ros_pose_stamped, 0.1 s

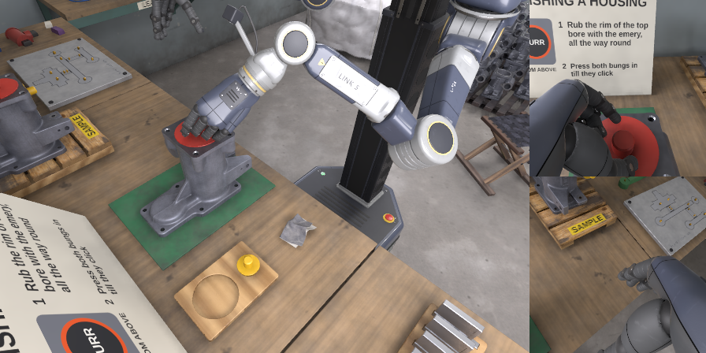R 499 -294 269, 11 33 -94, 47 -85 -25, 96, tips 15 -12 123, 21 106 124, 4 106 125, -13 107 122, -28 104 102. L 631 -49 204, 17 -60 -79, -97 -24 -2, 28, tips 15 -17 124, 15 -76 126, 7 -44 74, -10 -40 66, -21 -39 60. Camera 891 413 602, -47 -49 -73, -72 69 0
right_pose: {position: {x: 0.4986, y: -0.2938, z: 0.2693}, orientation: {x: -0.956, y: -0.232, z: -0.093, w: 0.151}}
right_gripper: {position: 0.0960}
right_thumb: {thumb_x: 0.0149, thumb_y: -0.0120, thumb_z: 0.1231}
right_index: {index_x: 0.0211, index_y: 0.1056, index_z: 0.1242}
right_middle: {middle_x: 0.0039, middle_y: 0.1062, middle_z: 0.1253}
right_ring: {ring_x: -0.0126, ring_y: 0.1067, ring_z: 0.1216}
right_little: {little_x: -0.0282, little_y: 0.1044, little_z: 0.1022}
left_pose: {position: {x: 0.6308, y: -0.0493, z: 0.2040}, orientation: {x: 0.744, y: -0.583, z: 0.263, w: 0.194}}
left_gripper: {position: 0.0277}
left_thumb: {thumb_x: 0.0148, thumb_y: -0.0172, thumb_z: 0.1243}
left_index: {index_x: 0.0151, index_y: -0.0763, index_z: 0.1256}
left_middle: {middle_x: 0.0067, middle_y: -0.0435, middle_z: 0.0741}
left_ring: {ring_x: -0.0096, ring_y: -0.0402, ring_z: 0.0655}
left_little: {little_x: -0.0213, little_y: -0.0392, little_z: 0.0597}

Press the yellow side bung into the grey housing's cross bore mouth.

right_pose: {position: {x: 0.4986, y: -0.2939, z: 0.2693}, orientation: {x: -0.957, y: -0.232, z: -0.093, w: 0.150}}
left_pose: {position: {x: 0.6343, y: -0.0372, z: 0.2193}, orientation: {x: 0.742, y: -0.585, z: 0.263, w: 0.194}}
left_gripper: {position: 0.0260}
left_thumb: {thumb_x: 0.0149, thumb_y: -0.0177, thumb_z: 0.1243}
left_index: {index_x: 0.0152, index_y: -0.0752, index_z: 0.1256}
left_middle: {middle_x: 0.0067, middle_y: -0.0435, middle_z: 0.0743}
left_ring: {ring_x: -0.0097, ring_y: -0.0406, ring_z: 0.0654}
left_little: {little_x: -0.0211, little_y: -0.0392, little_z: 0.0599}
